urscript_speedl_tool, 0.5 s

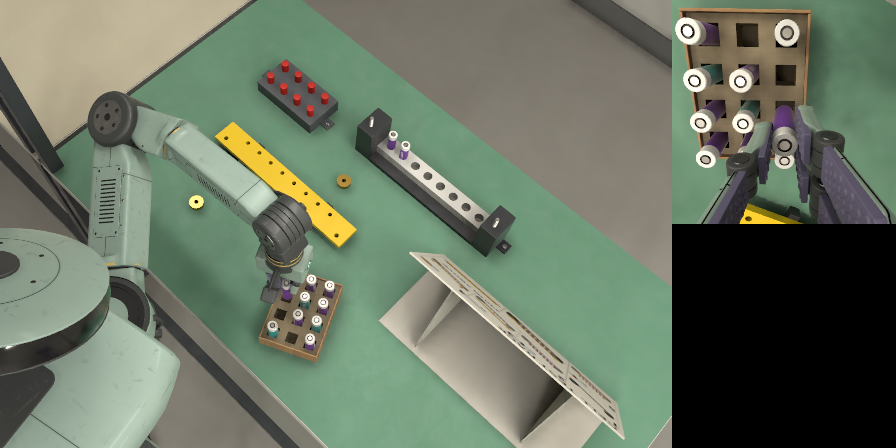R -47 1265 484, 0 100 0, -95 0 31, 16. Base. Camera 1367, 3 90 43, 100 -3 0

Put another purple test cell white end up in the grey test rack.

speedl(in_tool([-0.147, -0.067, -0.132, 0.01, 0.00, -0.58]), a=5)
rq_move(233)
set_base([0.000, 0.000, 0.000])
